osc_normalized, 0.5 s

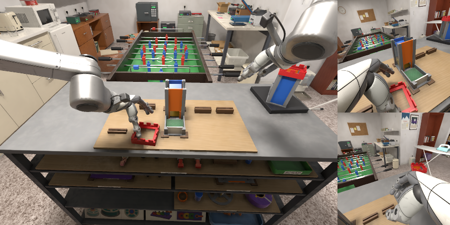R 632 -249 249, 38 43 -82, 73 -69 -3, 38, tips 14 24 134, 26 78 135, 7 78 135, -11 43 72. L 577 90 88, -5 -42 -91, -99 14 -1, 104, tips 9 10 133, 26 -112 135, 7 -113 135, -11 -43 71. Camera 141 0 485, 78 0 -63, 0 -100 0

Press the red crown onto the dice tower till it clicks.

[0.003, 0.001, -0.001, 0.000, 0.000, 0.000, 0.26, 0.000, 0.000, 0.000, 0.000, 0.000, 0.000, 0.000, 0.000, 0.000, 0.000, 0.000, 0.000, -0.001, 0.026, -0.042, 0.002, 0.005, -0.001, -1.00, 0.000, 0.000, 0.000, 0.000, 0.000, 0.000, 0.000, 0.000, 0.000, 0.000, 0.000, 0.000]
